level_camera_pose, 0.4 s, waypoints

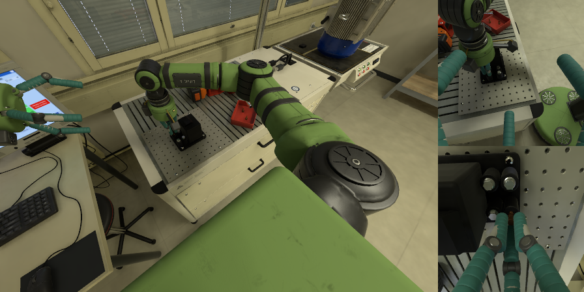R -188 450 381, 0 100 0, -39 0 -92, 9. L -284 216 235, 81 43 40, 57 -39 -72, 102. Camera 521, 0 83 56, 100 0 0
R453613345500600500461500408009 L429554309581543540557461428102

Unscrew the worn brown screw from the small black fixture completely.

R453612345500600500436500423023
